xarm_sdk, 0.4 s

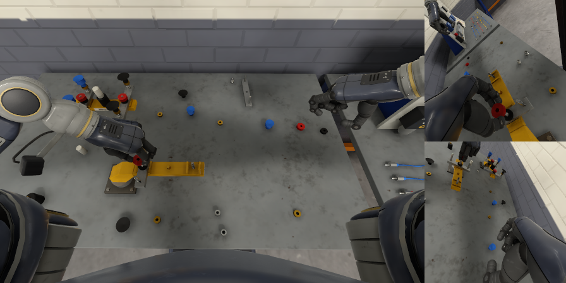R 354 -272 244, 0 1 -100, 51 86 1, 25, tips 16 19 107, 16 75 107, 6 43 74, -10 40 66, -22 39 59. L 292 190 162, 1 0 -100, 1 100 0, 22, tips 14 -27 125, 24 -63 126, 6 -65 125, -10 -43 56, -22 -42 51. Base. Head 0 60. Camera 98 0 590, 50 0 -87, 0 -100 0
right.set_servo_cartesian([353.6, -272.4, 244.2, 179.6, 0.0, 149.4])
right.set_gripper_position(222)
right.move_thumb(16.3, 19.1, 106.5)
right.move_index(16.4, 74.8, 107.4)
right.move_middle(6.2, 43.5, 74.3)
right.move_ring(-10.1, 40.4, 65.8)
right.move_little(-21.7, 39.4, 59.3)
left.set_servo_cartesian([292.3, 189.8, 161.6, -179.9, 0.8, 179.6])
left.set_gripper_position(197)
left.move_thumb(14.4, -26.6, 124.6)
left.move_index(24.0, -63.1, 125.5)
left.move_middle(6.2, -64.7, 125.0)
left.move_ring(-10.4, -42.7, 55.9)
left.move_little(-22.4, -42.1, 50.9)
base.move(0.0, 0.0, 0.0)
head.move(0.0, 60.1)

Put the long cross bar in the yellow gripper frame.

right.set_servo_cartesian([357.9, -304.2, 237.7, 180.0, 0.2, 144.6])
right.set_gripper_position(223)
right.move_thumb(16.2, 19.0, 106.6)
right.move_index(16.4, 74.8, 107.3)
right.move_middle(6.3, 43.5, 74.5)
right.move_ring(-10.1, 40.4, 65.9)
right.move_little(-21.5, 39.4, 59.4)
left.set_servo_cartesian([292.5, 189.9, 161.3, -179.9, 0.8, 179.6])
left.set_gripper_position(68)
left.move_thumb(15.5, -35.7, 122.8)
left.move_index(23.2, -58.4, 124.3)
left.move_middle(6.1, -60.8, 123.6)
left.move_ring(-10.7, -43.0, 56.4)
left.move_little(-22.0, -42.2, 51.1)
base.move(-0.1, 0.0, 0.0)
